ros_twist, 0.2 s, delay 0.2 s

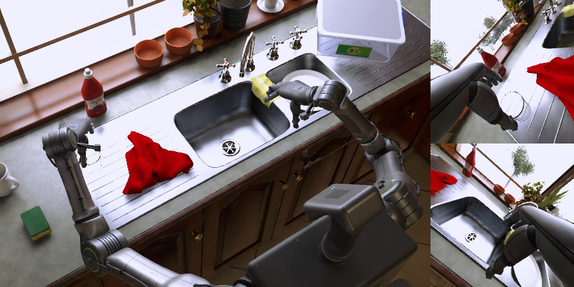R 614 -346 314, 18 3 -98, 97 17 18, 114, tips 18 -13 147, 25 124 148, 5 125 149, -15 125 145, -33 123 122. L 842 278 301, 9 -6 -99, -82 57 -10, 106, tips 18 6 148, 25 -118 150, 5 -117 149, -15 -118 145, -33 -117 126. Camera -178 517 1675, 47 -35 -81, -56 -83 4

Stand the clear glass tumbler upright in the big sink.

right_twist: {linear: {x: 0.000, y: 0.000, z: 0.000}, angular: {x: 0.00, y: 0.00, z: 0.00}}
right_gripper: {position: 0.114}
right_thumb: {thumb_x: 0.000, thumb_y: 0.000, thumb_z: 0.000}
right_index: {index_x: 0.000, index_y: 0.000, index_z: 0.000}
right_middle: {middle_x: 0.000, middle_y: 0.000, middle_z: 0.000}
right_ring: {ring_x: 0.000, ring_y: 0.000, ring_z: 0.000}
right_little: {little_x: 0.000, little_y: 0.000, little_z: 0.000}
left_twist: {linear: {x: 0.001, y: -0.004, z: -0.151}, angular: {x: 0.00, y: 0.00, z: 0.00}}
left_gripper: {position: 0.099}
left_thumb: {thumb_x: 0.000, thumb_y: -0.001, thumb_z: 0.000}
left_index: {index_x: 0.000, index_y: 0.001, index_z: 0.000}
left_middle: {middle_x: 0.000, middle_y: -0.002, middle_z: 0.000}
left_ring: {ring_x: 0.000, ring_y: 0.005, ring_z: 0.000}
left_little: {little_x: 0.000, little_y: 0.000, little_z: 0.000}
